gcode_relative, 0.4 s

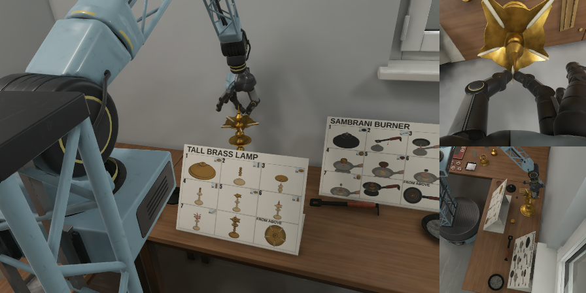R 883 -135 285, 21 -8 -98, 34 94 0, 0, tips 0 -12 176, 30 110 168, 0 11 178, -30 111 168. Camera -279 -336 805, 83 23 -50, 22 -97 -7

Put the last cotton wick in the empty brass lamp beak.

G91 G1 X0.3 Y0.4 Z-5.5 A0.0 B0.0 C0.0 S0.0
M100 (ring) 0.0 -1.7 0.6
